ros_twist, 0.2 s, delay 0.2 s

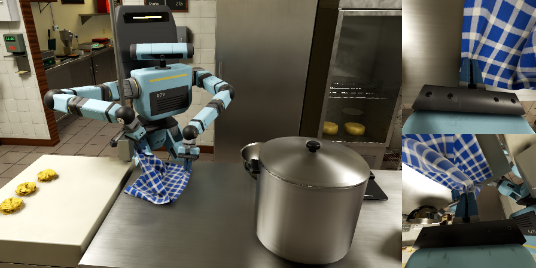R 560 -443 186, -7 37 -93, -98 -19 0, 2. L 622 -238 22, 21 -27 -94, -79 -61 0, 3. Camera 1634 -985 757, -71 58 -40, 64 77 0

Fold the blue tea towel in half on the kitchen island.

right_twist: {linear: {x: 0.000, y: 0.000, z: 0.000}, angular: {x: 0.00, y: 0.00, z: 0.00}}
right_gripper: {position: 0.000}
left_twist: {linear: {x: -0.001, y: 0.001, z: 0.107}, angular: {x: 0.00, y: 0.00, z: 0.00}}
left_gripper: {position: 0.004}
